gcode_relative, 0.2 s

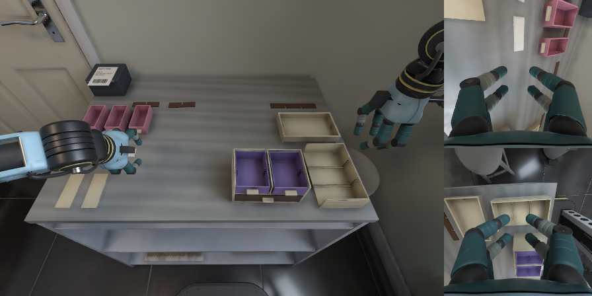R 436 -337 168, 0 1 -100, -100 4 0, 24, tips 19 -20 131, 19 20 131, -19 20 131, -19 -20 131. L 454 238 89, 55 0 -83, 83 0 55, 34, tips 19 25 131, 19 -25 131, -19 -25 131, -19 25 131. Base. Head 0 53. Camera 127 0 536, 60 0 -80, 0 -100 0

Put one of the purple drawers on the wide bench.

T2 G91 G1 X-16.0 Y-40.2 Z14.5 A-0.1 B7.5 C-0.2 S33.6
